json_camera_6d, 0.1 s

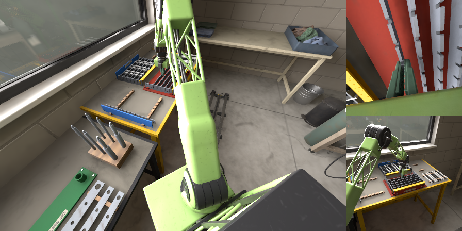R -87 -337 1078, 0 65 76, 93 28 -24, 5. Base. Camera 627, 0 -65 -76
{"arm": {"position": [-0.087, -0.337, 1.078], "rotation": [0.373, -0.705, 0.603, 0.928, 0.282, -0.245], "gripper": 0.005}, "base": [0.000, 0.000, 0.000]}

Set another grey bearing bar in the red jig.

{"arm": {"position": [-0.088, -0.337, 1.079], "rotation": [0.374, -0.704, 0.603, 0.928, 0.282, -0.245], "gripper": 0.015}, "base": [0.000, 0.000, 0.000]}
